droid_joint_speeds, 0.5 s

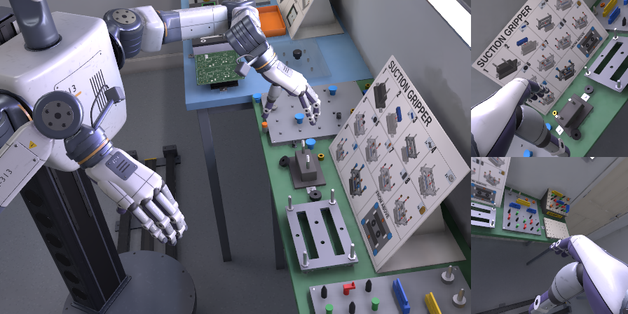R joints 89 63 -55 123 76 -99 54, 478 -262 1129, 0 0 -100, 100 0 0, 96, tips 15 -12 123, 21 106 124, 4 106 125, -13 107 122, -28 104 102. L joints 68 58 -57 125 55 -94 69, 510 241 992, -3 -4 -100, -98 -20 4, 96, tips 15 12 123, 21 -106 124, 4 -106 125, -13 -107 122, -28 -104 102. Torso joints 656. Base. Camera 934 -709 1754, -40 65 -64, 89 45 -10

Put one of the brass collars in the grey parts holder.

[0.00, 0.00, 0.00, 0.00, 0.00, 0.00, 0.00, 0.00, 0.000, 0.000, 0.000, 0.000, 0.000, 0.000, 0.000, 0.000, 0.000, 0.000, 0.000, 0.000, 0.000, 0.000, 0.000, 0.20, -0.04, -0.34, -0.01, -0.09, 0.06, 0.14, 0.00, 0.000, 0.000, 0.000, 0.000, 0.000, 0.000, 0.000, 0.000, 0.000, 0.000, 0.000, 0.000, 0.000, 0.000, 0.000, 0.001, 0.000, 0.000, 0.000]
